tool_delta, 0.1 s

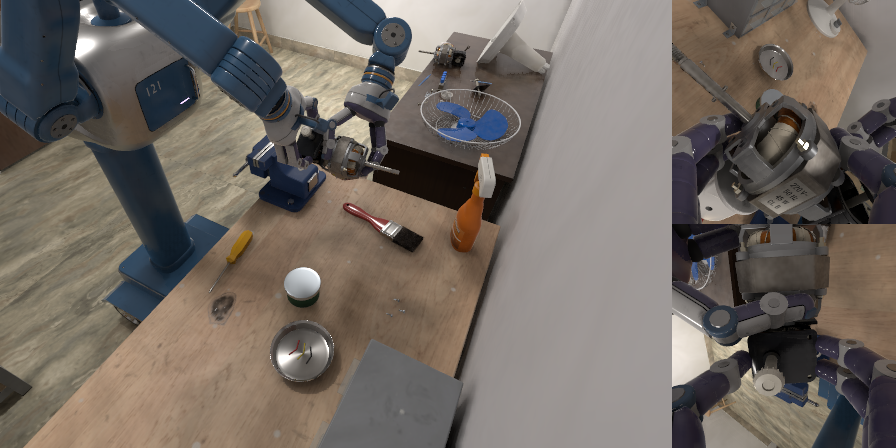R -45 437 603, 29 81 51, -33 59 -74, 52, tips 0 -35 145, 12 34 147, -12 34 146. L 32 467 583, -33 67 -66, -85 -51 -9, 67, tips 0 45 145, 12 -36 146, -12 -42 147. Camera 726, 1 74 67, 100 -2 0

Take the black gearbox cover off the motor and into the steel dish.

R499499482500500500485t500505499i500496499m500496499 L500502497500500500485t500464491i500528493m500533490
